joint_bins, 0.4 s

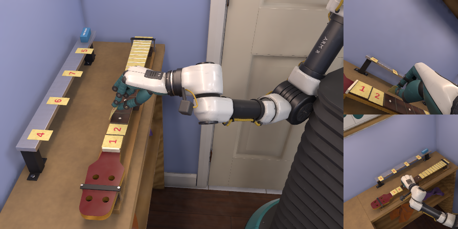R joints 22 0 97 -49 -53 48, 598 -338 91, 54 -37 -76, 57 -51 65, 0, tips 15 39 124, 17 51 125, 6 44 68, -10 41 61, -21 40 55. Torso joints 317. Base. Camera 800 279 617, -37 -65 -66, -87 50 0

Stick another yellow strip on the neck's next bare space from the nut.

129 126 125 124 125 131 1 128 128 128 128 128 128 128 128 128 128 128 128 128 128 128 128 128 128 128
